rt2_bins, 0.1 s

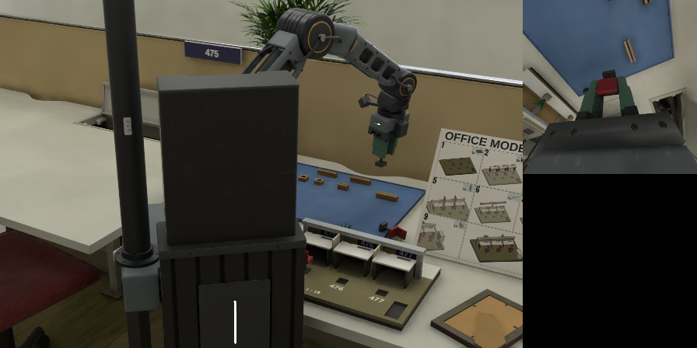R 332 -463 171, 12 7 -99, 56 -83 1, 26. Base. Camera -1267 136 812, 91 -16 -39, -17 -99 0

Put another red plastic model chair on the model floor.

0 110 139 129 128 127 153 254 128 128 128
